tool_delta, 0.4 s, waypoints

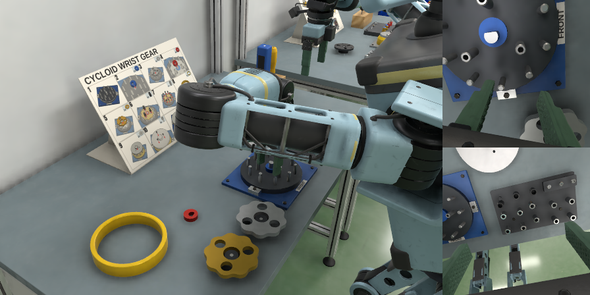R 264 420 1088, 0 100 0, 54 0 84, 110. L 121 598 841, 0 100 0, 59 0 -81, 51. Base. Camera 688, 0 54 84, 100 0 0

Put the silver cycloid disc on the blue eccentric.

R500500500 L423553512500500546500 B500500500
